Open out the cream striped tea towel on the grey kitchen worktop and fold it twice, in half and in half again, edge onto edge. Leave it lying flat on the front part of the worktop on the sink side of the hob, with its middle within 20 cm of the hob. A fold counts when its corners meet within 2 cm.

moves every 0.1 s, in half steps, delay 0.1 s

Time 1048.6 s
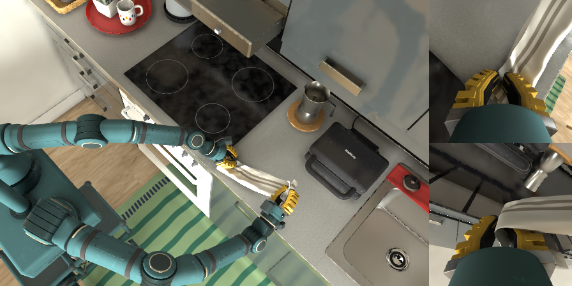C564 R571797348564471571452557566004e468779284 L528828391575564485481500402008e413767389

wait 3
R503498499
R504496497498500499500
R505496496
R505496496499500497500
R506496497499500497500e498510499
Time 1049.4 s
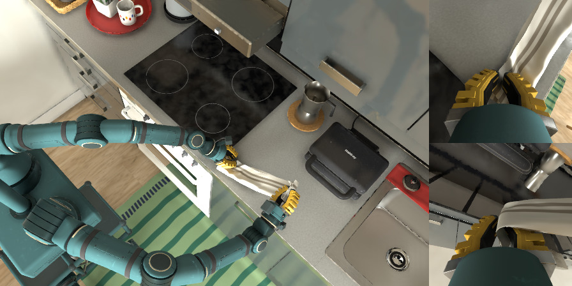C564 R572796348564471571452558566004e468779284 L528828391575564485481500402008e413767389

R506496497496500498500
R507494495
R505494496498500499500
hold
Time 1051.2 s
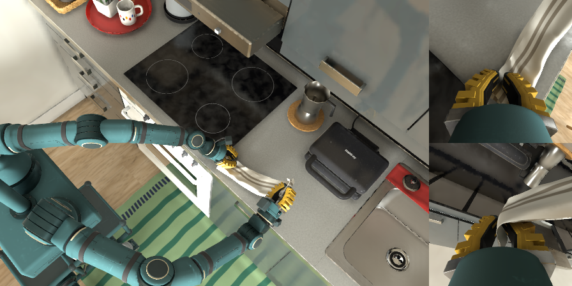C564 R568795350565470570452554569004e466780280 L528828391575564485481500402008e413767389

R475502516506500506500
R476502515506500506500e493500487 Le500500500
R483502514505500503500e495502493
R488502509504500502500e499504497
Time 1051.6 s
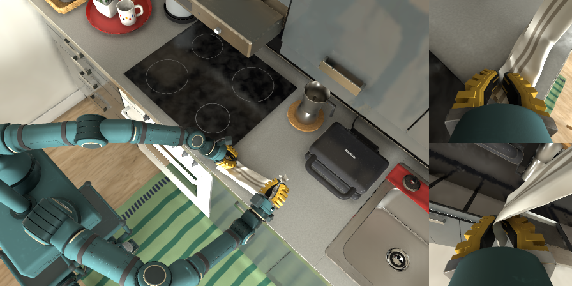C564 R563795354566469568450549571004e464781277 L528828391575564485481500402008e413767389

Re497502496
R498500499502500501500
hold
hold
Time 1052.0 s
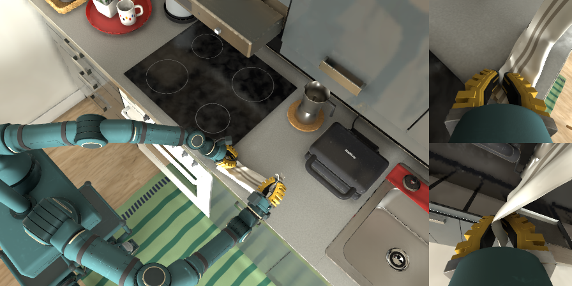C564 R561795355567468567449547572004e464782276 L528828391575564485481500402008e413767389

hold
hold
L500494500
L500488500
L500480500
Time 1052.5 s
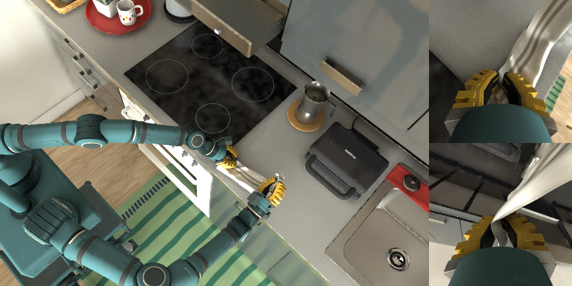C564 R561796355567468567449547572004e464782276 L528828391575564485481500402008e413767389

L500480500
L501480498
hold
L500494500
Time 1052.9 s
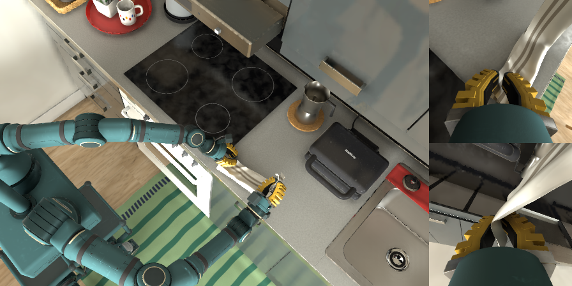C564 R561796355567468567449547572004e464782276 L528824391575564485481500402008e412764388

hold
L500500500
L497498501
L494494503
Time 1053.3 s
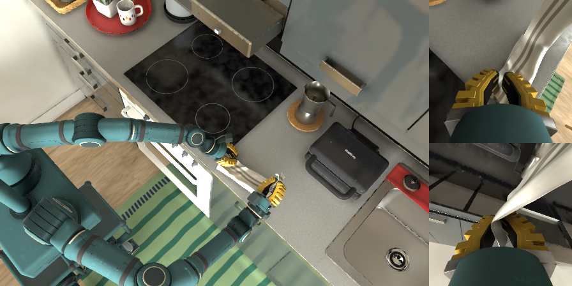C564 R561796355567468567449547572004e464782276 L528824391575564485481500402008e412764388

L486488509500498500500
L475486512
L467484514501496503500
L464486517500494504500
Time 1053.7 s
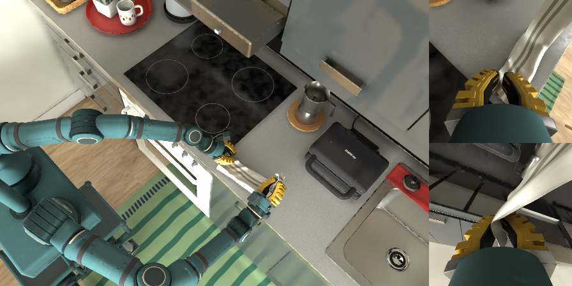C564 R561796355567468567449547572004e464782276 L525822392575564486481500402008e411758390

L462490516500494504500
L458492518501494503500
L459494517501494503500
L462492516501494503500
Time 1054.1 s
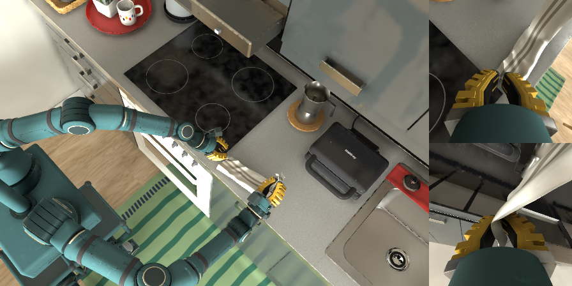C564 R561796355567468567449547572004e464782276 L517819396575566489486500401008e407747393

L468494512499494502500
L478496511499496502500
L488498505
hold
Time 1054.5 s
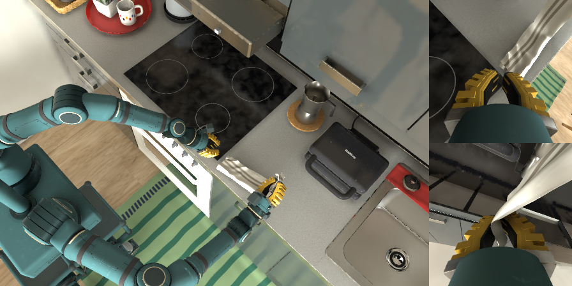C564 R561796355567468567449547572004e464782276 L511818398574567492489500401008e403741397

hold
hold
hold
hold
R497500505496498498500 L495498504500504500500
